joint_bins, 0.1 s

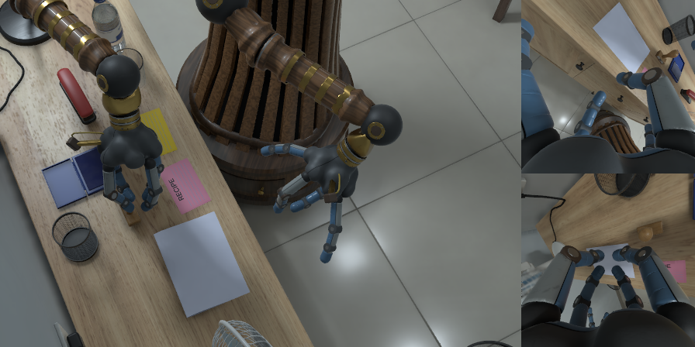R joints 41 56 -95 103 35 -69 -92, 747 -42 161, 48 21 -85, -83 41 -37, 27, tips 0 -23 179, 24 0 179, 0 23 179, -23 0 179. L joints -46 53 113 110 -10 -105 65, 637 261 104, 47 -48 -74, 52 -53 67, 34, tips 0 34 179, 139 0 161, 0 -20 179, -139 0 161. Torso joints 482. Camera 1280 398 1606, -42 -13 -90, -31 95 0

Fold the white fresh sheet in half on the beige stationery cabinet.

135 128 126 134 128 127 127 35 128 128 128 128 128 128 128 128 128 128 128 128 128 128 128 128 128 128 128 45 128 128 128 128 128 128 128 128 128 128 128 128 128
